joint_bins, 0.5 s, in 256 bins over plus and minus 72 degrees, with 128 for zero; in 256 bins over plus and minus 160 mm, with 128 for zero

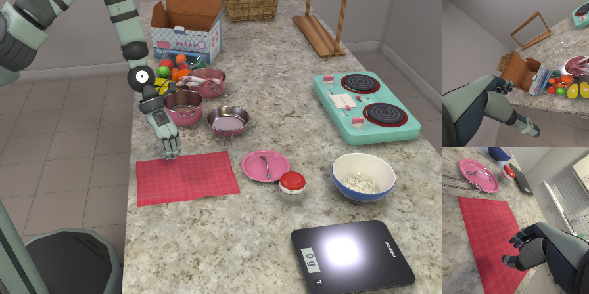R joints 129 17 -33 128 19 9 76, 254 -510 64, 0 2 -100, -30 -95 -2, 26, tips 13 20 104, 18 59 105, 3 59 105, -10 59 102. L joints 157 -12 62 70 67 -39 -8, 473 -75 445, 0 0 -100, -100 0 0, 81, tips 13 10 103, 18 -89 104, 3 -89 105, -11 -90 102. Torso joints 837. Camera -316 -1137 741, 61 49 -63, 61 -79 -3

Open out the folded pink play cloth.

126 123 141 135 135 110 170 83 128 128 128 128 128 128 128 128 128 128 128 128 128 128 128 128 128 128 128 255 128 128 128 128 128 128 128 128 128 128 128 128 128
